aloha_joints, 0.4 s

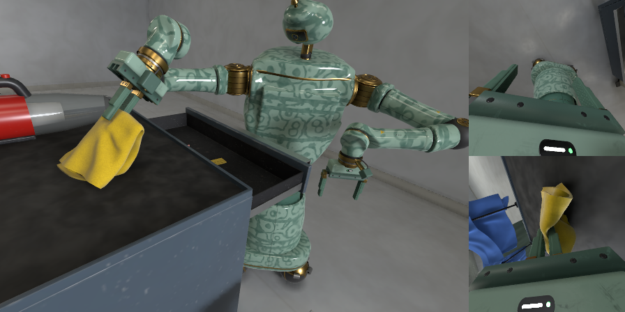R joints 100 64 -58 102 94 -124 14, 607 -461 1069, 57 -41 -71, -57 43 -70, 9. L joints 92 44 -99 135 102 -102 125, 360 149 774, 0 0 -100, 0 -100 0, 110. Torso joints 202. Camera 1074 -196 1241, -89 -2 -45, -6 100 8
[1.603, 0.763, -1.724, 2.363, 1.788, -1.777, 2.181, 1.00, 1.748, 1.114, -1.013, 1.782, 1.635, -2.159, 0.239, 0.08, 0.202]

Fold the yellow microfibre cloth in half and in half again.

[1.603, 0.762, -1.725, 2.363, 1.787, -1.777, 2.183, 1.00, 1.625, 1.232, -1.063, 2.108, 1.491, -2.117, 0.450, 0.04, 0.202]
